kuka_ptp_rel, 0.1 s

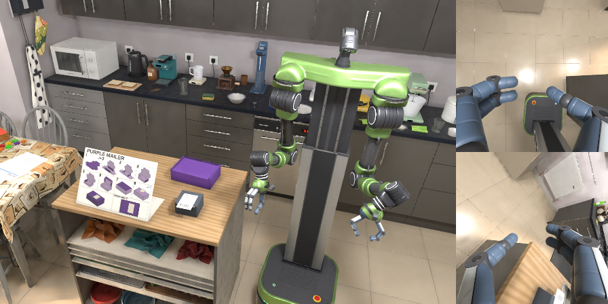R joints 14 -22 141 18 -109 14, 419 -251 170, 77 -5 -64, 56 -44 70, 45, tips 0 -32 146, 12 30 147, -12 30 146. L joints 22 -13 136 52 -109 82, 421 240 171, 43 -4 -90, -1 -100 4, 41, tips 0 29 130, 12 -28 130, -12 -28 130. Torso joints 728. Base. Camera 1666 46 1249, -81 -28 -52, -35 94 4

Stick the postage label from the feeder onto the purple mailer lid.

R: PTP_REL {A1 0.01, A2 -0.06, A3 0.06, A4 0.00, A5 0.02, A6 -0.01}
L: PTP_REL {A1 0.04, A2 -0.04, A3 0.05, A4 0.02, A5 -0.02, A6 -0.02}
L: GRIP(41.0)
SET_base({forward 17.9, left 4.7, turn_left -0.95})
